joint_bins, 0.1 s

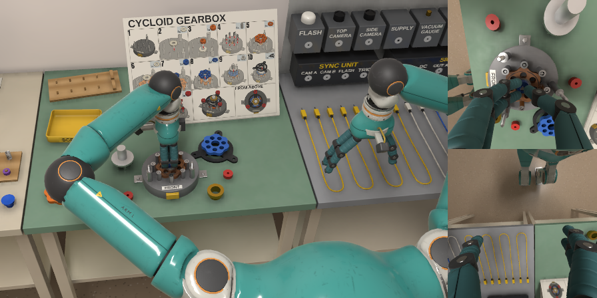R joints 139 66 -47 117 131 -115 7, 346 -136 206, 0 0 -100, 0 100 0, 126, tips 0 -75 146, 12 74 147, -12 74 147. L joints 138 85 -88 102 -71 94 47, 519 277 69, 0 0 -100, 100 0 0, 3, tips 0 11 144, 12 -9 147, -12 -9 146. Torso joints 280. Base. Camera -418 302 1081, 68 -12 -72, -13 -99 4

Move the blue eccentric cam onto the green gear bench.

128 128 128 128 128 128 128 255 128 128 128 128 128 128 128 128 128 129 128 128 128 128 129 128 0 128 127 128 128 129 128 128 129 128 128 128 128 128
